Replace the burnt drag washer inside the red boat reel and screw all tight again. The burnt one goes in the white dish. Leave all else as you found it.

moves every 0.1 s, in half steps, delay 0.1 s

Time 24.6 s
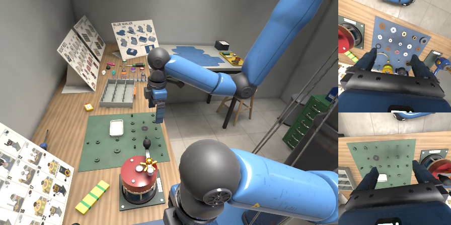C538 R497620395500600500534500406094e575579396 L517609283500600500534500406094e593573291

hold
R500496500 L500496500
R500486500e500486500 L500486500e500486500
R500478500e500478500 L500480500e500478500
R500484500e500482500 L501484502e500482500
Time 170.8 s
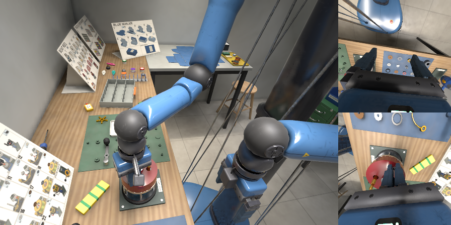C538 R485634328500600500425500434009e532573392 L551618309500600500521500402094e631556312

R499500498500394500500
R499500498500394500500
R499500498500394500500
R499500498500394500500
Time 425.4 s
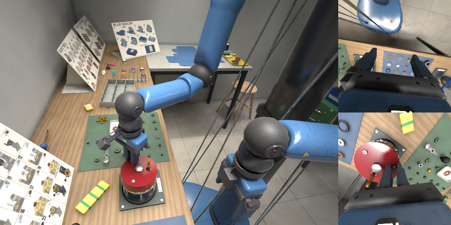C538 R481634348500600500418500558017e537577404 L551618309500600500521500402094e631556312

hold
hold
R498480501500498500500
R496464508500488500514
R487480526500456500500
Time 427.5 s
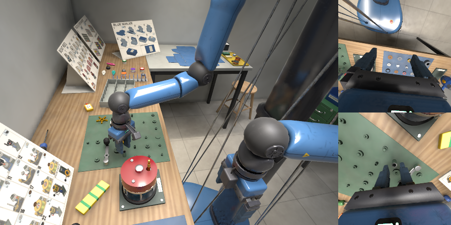C538 R467653375500600500446500416031e537577410 L551618309500600500521500402094e631556312

R499520498
R500516500
R500512500
R500506500
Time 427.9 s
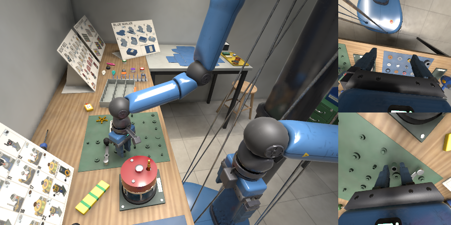C538 R467658375500600500446500416031e536577409 L551618309500600500521500402094e631556312

hold
hold
R500500500500500500470
hold
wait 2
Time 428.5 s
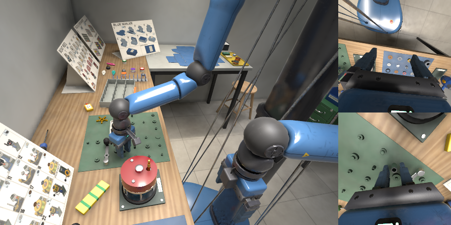C538 R467659375500600500446500416031e535577409 L551618309500600500521500402094e631556312

hold
hold
hold
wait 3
R501480502
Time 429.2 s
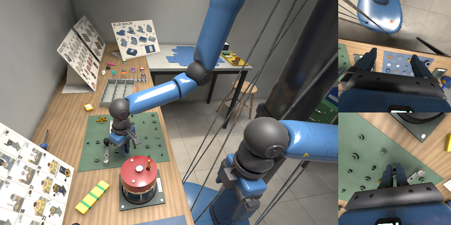C538 R467659375500600500446500416015e535577409 L551618309500600500521500402094e631556312

R500458500
R503444498500498500500
R505440493500494500500
R516444482500488500500
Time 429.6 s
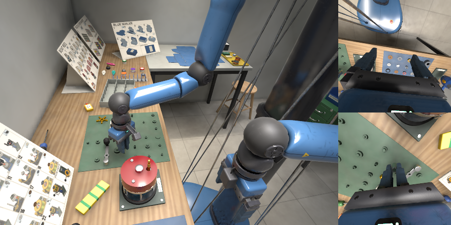C538 R467649374500600500447500415015e538577410 L551618309500600500521500402094e631556312

R528446468500480500500
R538444452502468499500
R547442440500460497500
R553440435499458498500
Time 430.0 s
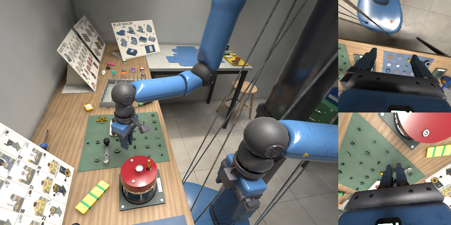C538 R473638368499600500460500408015e541578410 L551618309500600500521500402094e631556312

R555438434499458498500
R555438434500456500500
R553438435500456500500
R551440436500458497500
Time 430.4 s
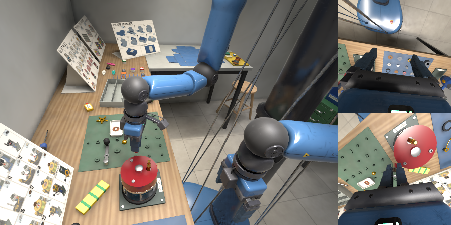C538 R485625353499600500492500400015e542577409 L551618309500600500521500402094e631556312

R548448439500462497500
R532482457499474498500
R515512478499486498500
R507516492
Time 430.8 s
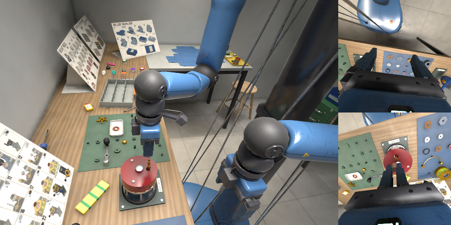C538 R495615341499600500519500402015e540577404 L551618309500600500521500402094e631556312

R502506499500498500500
hold
hold
R500504500
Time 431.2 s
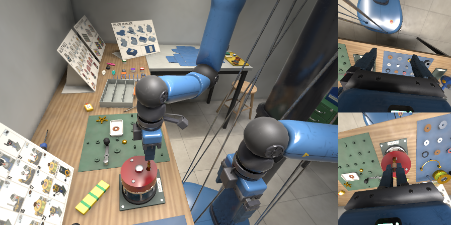C538 R495618341500600500521500402015e540577404 L551618309500600500521500402094e631556312

R500512500
R500518500
R500520500
R500524500
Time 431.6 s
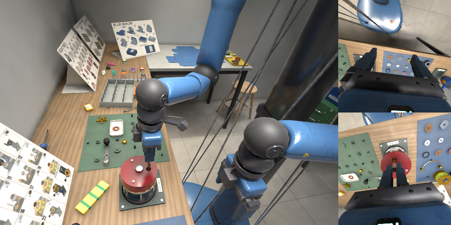C538 R495620340500600500521500402015e541577404 L551618309500600500521500402094e631556312

R501526502
R500530500
R500534500
R500534500
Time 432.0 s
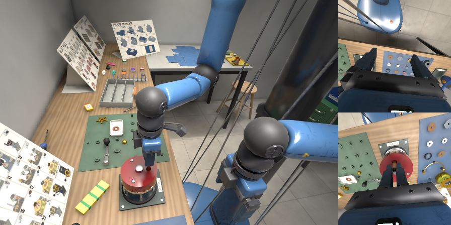C538 R495627340500600500521500402015e541577405 L551618309500600500521500402094e631556312

R500530500
R500522500
R500514500
R500506500
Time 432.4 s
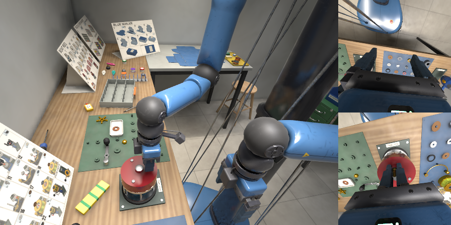C538 R495632341500600500521500402015e542577406 L551618309500600500521500402094e631556312

hold
hold
R500500500500500500515
hold
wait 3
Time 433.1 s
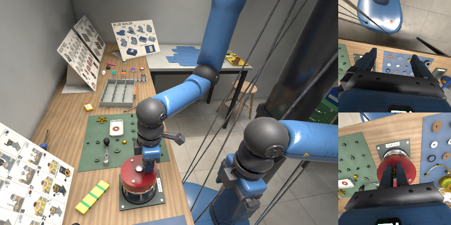C538 R495633341500600500521500402022e542577406 L551618309500600500521500402094e631556312

hold
hold
hold
R500478500
R500456500
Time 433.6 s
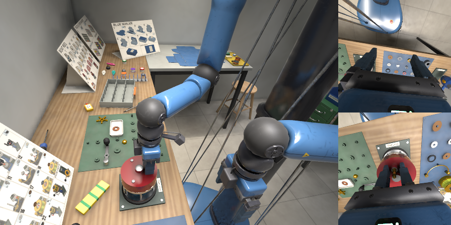C538 R495633341500600500521500402030e542577406 L551618309500600500521500402094e631556312

R500442500
R497440505500502500538
R483458524500508500500
R466484545500514500500
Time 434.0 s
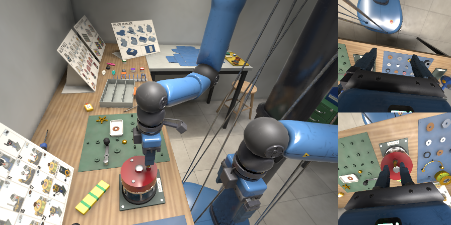C538 R494620343500600500519500402030e541577406 L551618309500600500521500402094e631556312

R451508564502518499500
R443522576502522499500
R440528581500526500500
R436528584501526502500
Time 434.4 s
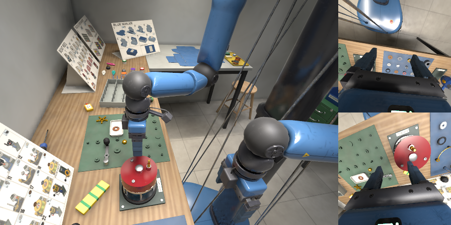C538 R482624358501600499502499400068e542578410 L551618309500600500521500402094e631556312

R438528585501526502500
R436530584501526502500
R438530583501526502500
R436528584501524502500
